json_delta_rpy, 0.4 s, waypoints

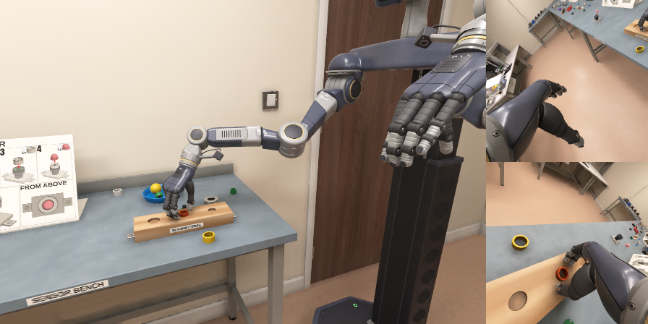R 688 -175 52, 0 0 -100, 80 60 0, 47, tips 16 15 125, 24 77 125, 6 77 125, -10 40 60, -22 40 54. L 395 337 334, 0 0 -100, -100 0 0, 96, tips 15 12 123, 21 -106 124, 4 -106 125, -13 -107 122, -28 -104 102. Base. Camera 780 612 439, -34 -90 -29, -93 36 -2

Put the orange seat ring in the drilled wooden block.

{"right": {"position": {"x": -0.8, "y": -0.2, "z": -3.2}, "rotation": {"roll": 0.0, "pitch": 0.2, "yaw": 0.0}, "grip": 0.48, "thumb": {"thumb_x": -0.3, "thumb_y": 4.5, "thumb_z": -0.6}, "index": {"index_x": -0.4, "index_y": 1.6, "index_z": -0.1}, "middle": {"middle_x": 0.0, "middle_y": 1.4, "middle_z": -0.1}, "ring": {"ring_x": 0.0, "ring_y": 0.0, "ring_z": 5.0}, "little": {"little_x": 0.6, "little_y": -0.2, "little_z": 4.4}}, "left": {"position": {"x": 0.3, "y": -0.3, "z": 0.0}}}
